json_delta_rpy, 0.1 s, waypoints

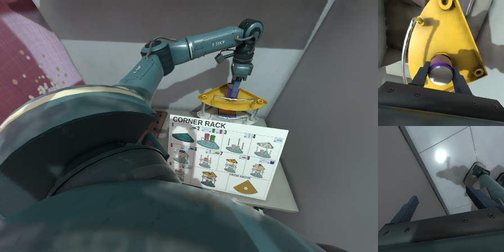R 32 -377 443, 1 -3 -100, -53 85 -3, 110. L 537 334 1095, 0 0 -100, 73 68 -1, 50. Base. Head 52 46. Camera 80 63 1387, 43 55 -72, 78 -62 0

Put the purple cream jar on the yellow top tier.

{"right": {"position": {"x": 0.3, "y": -0.3, "z": 0.7}, "rotation": {"roll": -0.1, "pitch": -0.1, "yaw": 0.4}}, "left": {"position": {"x": -0.6, "y": -0.7, "z": 1.5}, "rotation": {"roll": 0.4, "pitch": -0.3, "yaw": 0.5}, "grip": 0.42}, "base": {"forward": -0.7, "left": -0.2, "turn_left": 0.0}, "head": {"pan": -0.4, "tilt": 0.0}}
